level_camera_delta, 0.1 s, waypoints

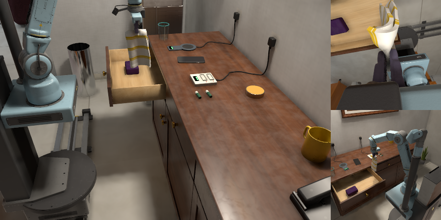R -134 442 1293, 1 100 1, 19 0 -98, 7. Base. Camera 815, 0 57 82, 100 -1 0

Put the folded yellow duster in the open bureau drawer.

R500501499500501500493 B500517500
